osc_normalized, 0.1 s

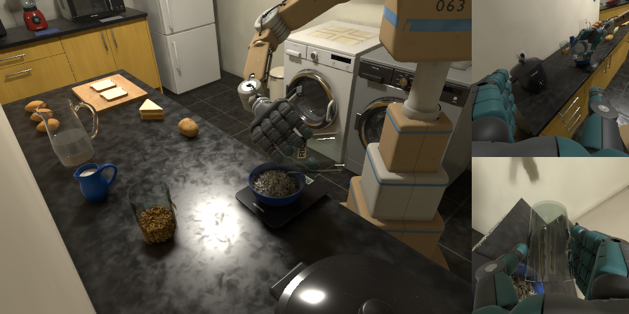R 505 -473 1087, 86 48 -15, 41 -48 78, 84, tips 0 -60 180, 43 50 184, 14 50 184, -14 50 184, -43 50 184. L 663 6 1215, 15 -94 -30, -95 -5 -30, 156, tips 0 97 180, 43 -93 183, 14 -93 183, -14 -93 183, -43 -93 183. Camera 1139 -523 1538, -80 -13 -59, -11 99 -7

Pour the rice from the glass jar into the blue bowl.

[0.000, 0.030, 0.007, -0.171, -0.045, 0.031, 0.12, 0.000, 0.000, 0.000, 0.000, 0.000, 0.000, 0.000, 0.000, 0.000, 0.000, 0.000, 0.000, 0.000, 0.000, 0.000, 0.000, 0.000, 0.000, 0.000, 0.000, 0.000, -1.00, 0.000, 0.000, 0.000, 0.000, 0.000, 0.000, 0.000, 0.000, 0.000, 0.000, 0.000, 0.000, 0.000, 0.000, 0.000]
